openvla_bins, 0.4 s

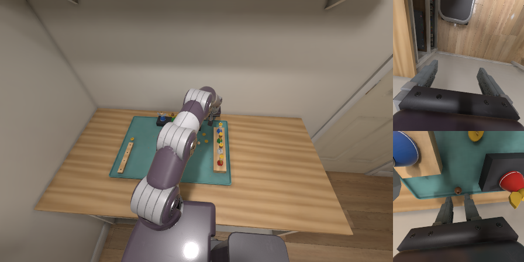R 87 -82 1006, 0 30 95, -100 2 -1, 29. L -468 423 329, 0 61 79, -7 79 -61, 94. Base. Head -86 52. Camera 1594, 0 -61 -79

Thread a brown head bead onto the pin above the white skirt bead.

127 129 129 128 128 128 78 128 128 128 128 128 128 255 128 128 128 128 128
